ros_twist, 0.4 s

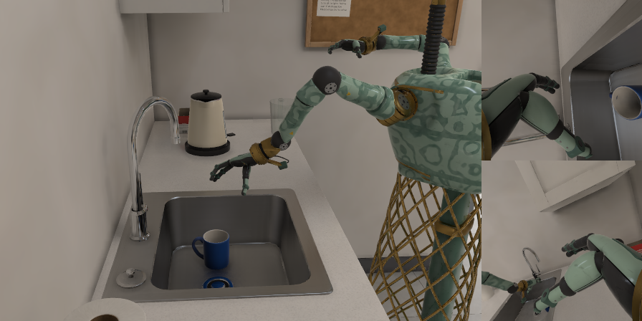R 373 -74 1306, -35 90 -27, 90 40 18, 81, tips 13 -10 103, 18 89 104, 3 90 105. L 394 506 997, 6 61 -79, -99 -4 -10, 81, tips 13 16 100, 18 -95 101, 3 -96 102. Camera -435 1396 1566, 61 -70 -37, -75 -66 0

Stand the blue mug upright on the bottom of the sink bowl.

finished: true
